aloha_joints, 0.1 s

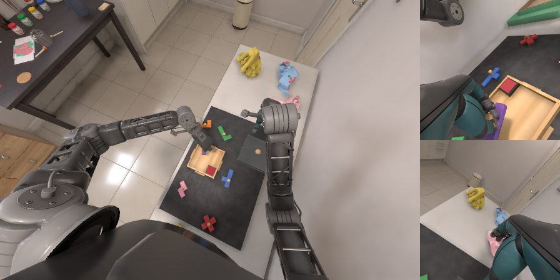R joints 27 2 -31 113 -3 -103 30, 527 -55 310, 0 0 -100, 100 0 0, 96, tips 15 -12 123, 21 106 124, 4 106 125, -13 107 122. L joints 27 47 -55 106 83 -67 -69, 368 133 103, 0 0 -100, 31 95 0, 4, tips 15 -37 124, 23 -53 125, 5 -57 125, -10 -43 56. Torso joints 449. Camera 207 21 824, 28 13 -95, 41 -91 0
[0.467, 0.823, -0.965, 1.843, 1.445, -1.176, -1.210, 0.04, 0.015, -0.037, 0.124, 0.023, -0.053, 0.125, 0.005, -0.057, 0.125, -0.010, -0.043, 0.056, 0.473, 0.043, -0.539, 1.968, -0.052, -1.797, 0.526, 1.00, 0.015, -0.012, 0.123, 0.021, 0.106, 0.124, 0.004, 0.106, 0.125, -0.013, 0.107, 0.122, 0.449]

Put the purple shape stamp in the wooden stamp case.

[0.480, 0.811, -1.001, 1.820, 1.471, -1.250, -1.366, 0.00, 0.014, -0.051, 0.119, 0.022, -0.048, 0.123, 0.005, -0.046, 0.120, -0.011, -0.042, 0.056, 0.473, 0.044, -0.538, 1.968, -0.052, -1.797, 0.526, 1.00, 0.015, -0.012, 0.123, 0.021, 0.106, 0.124, 0.004, 0.106, 0.125, -0.013, 0.107, 0.122, 0.449]
